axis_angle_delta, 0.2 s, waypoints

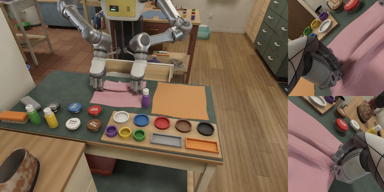R 782 50 816, 2 -7 -100, 100 0 2, 0, tips 19 51 130, 25 64 135, 6 62 134, -11 60 131. L 772 236 816, -1 7 -100, -100 4 1, 0, tips 19 -48 130, 24 -65 134, 6 -65 134, -11 -65 131. Base. Camera 1505 383 1376, -77 -12 -63, -15 99 0

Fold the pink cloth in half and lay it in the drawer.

right position: -0.1 0.1 -0.2; rotation: -0.17 0.90 0.40 0.2; thumb: 0.1 1.7 -0.9; index: -0.2 -1.6 -0.6; middle: 0.0 -0.7 -0.3; ring: 0.0 -0.1 0.0
left position: -0.3 0.0 -0.3; rotation: 0.20 0.96 -0.18 0.4; gripper: 0.0; thumb: 0.0 -0.7 -0.3; index: -0.1 1.0 -0.3; middle: 0.0 0.4 -0.1; ring: 0.0 0.2 0.0
base: 0.0 0.0 0.0
